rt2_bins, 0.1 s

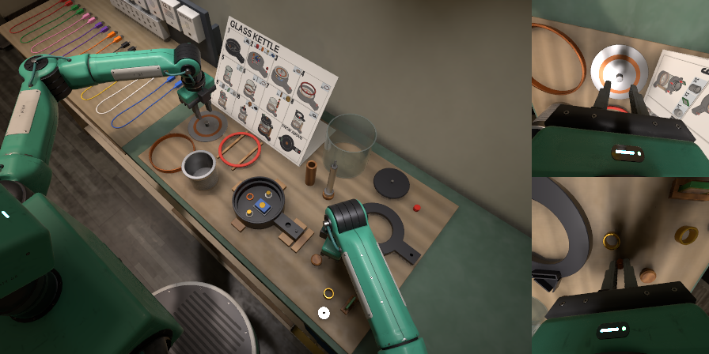R 527 -257 29, 0 0 -100, -98 -20 0, 12. L 619 334 81, 0 0 -100, 100 -4 -1, 34. Base. Camera 217 -350 916, 35 37 -86, 65 -75 -6

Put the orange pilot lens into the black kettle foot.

0 128 128 131 128 128 128 255 128 128 128 128 128 128 175 128 128 128
